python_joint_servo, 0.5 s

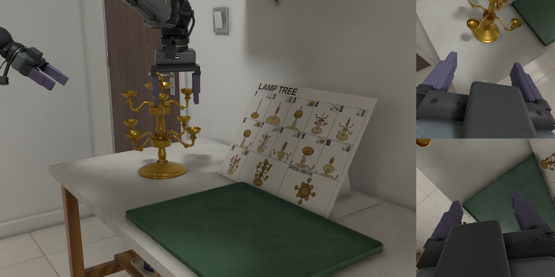R joints -38 3 -9 121 6 -78 -26, 221 -197 256, 8 5 -100, 49 -87 0, 87. L joints 7 67 -62 99 -16 20 24, 309 238 275, 24 -77 -59, -95 -30 0, 94. Torso joints 780. Base. Camera -828 -702 450, 90 36 -25, 37 -93 -2
right.servo_j([-0.667, 0.059, -0.164, 2.120, 0.102, -1.368, -0.454])
right.gripper.move(0.087)
left.servo_j([0.122, 1.171, -1.076, 1.724, -0.281, 0.346, 0.418])
left.gripper.move(0.094)
torso.move(0.780)
base.move(0.000, 0.000, 0.000)

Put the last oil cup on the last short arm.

right.servo_j([-0.771, -0.004, -0.011, 2.120, -0.130, -1.232, -0.354])
left.servo_j([0.121, 1.173, -1.076, 1.726, -0.280, 0.346, 0.418])
